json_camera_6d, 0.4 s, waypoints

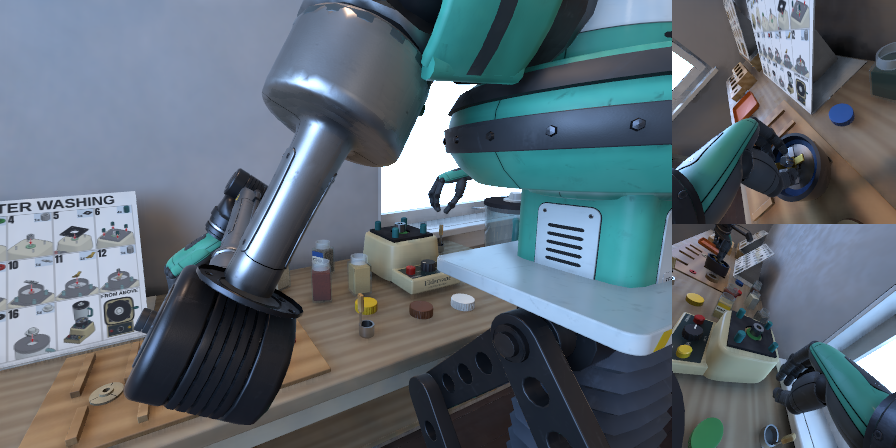R 311 -46 958, -23 94 25, -97 -24 0, 10, tips 15 35 124, 21 59 125, 4 60 125, -12 60 122, -27 62 109. L -241 142 573, 3 97 24, 97 -8 23, 13, tips 16 -27 124, 15 -67 125, 6 -43 71, -10 -41 64, -22 -39 58. Base. Camera 343, -3 -97 -24
{"right": {"position": [0.311, -0.046, 0.958], "rotation": [-0.061, 0.241, -0.969, -0.970, -0.241, 0.002], "gripper": 0.010, "thumb": [0.015, 0.035, 0.124], "index": [0.021, 0.059, 0.125], "middle": [0.004, 0.060, 0.125], "ring": [-0.012, 0.060, 0.122], "little": [-0.027, 0.062, 0.109]}, "left": {"position": [-0.241, 0.142, 0.573], "rotation": [-0.248, -0.222, 0.943, 0.969, -0.082, 0.235], "gripper": 0.013, "thumb": [0.016, -0.027, 0.124], "index": [0.015, -0.067, 0.125], "middle": [0.006, -0.043, 0.071], "ring": [-0.010, -0.041, 0.064], "little": [-0.022, -0.039, 0.058]}, "base": [0.000, 0.000, 0.000]}

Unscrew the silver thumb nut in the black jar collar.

{"right": {"position": [0.311, -0.046, 0.958], "rotation": [-0.061, 0.241, -0.969, -0.971, -0.241, 0.002], "gripper": 0.010, "thumb": [0.015, 0.035, 0.124], "index": [0.021, 0.059, 0.125], "middle": [0.004, 0.059, 0.125], "ring": [-0.012, 0.060, 0.122], "little": [-0.027, 0.061, 0.109]}, "left": {"position": [-0.241, 0.140, 0.573], "rotation": [-0.151, -0.229, 0.962, 0.988, -0.060, 0.141], "gripper": 0.014, "thumb": [0.016, -0.027, 0.124], "index": [0.015, -0.067, 0.125], "middle": [0.006, -0.043, 0.074], "ring": [-0.010, -0.041, 0.066], "little": [-0.022, -0.039, 0.059]}, "base": [0.000, 0.000, 0.000]}
